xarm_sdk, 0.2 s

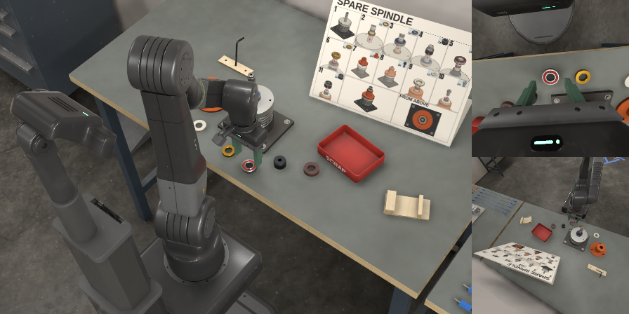R 335 47 55, 0 0 -100, 1 100 0, 58. Base. Camera -405 -671 1349, 43 45 -78, 64 -77 -9
arm.set_servo_cartesian([335.1, 46.7, 55.0, 179.9, 0.0, 179.7])
arm.set_gripper_position(446)
base.move(0.0, 0.0, 0.0)

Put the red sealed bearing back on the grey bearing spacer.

arm.set_servo_cartesian([335.6, 47.1, 52.8, 179.9, 0.0, 179.7])
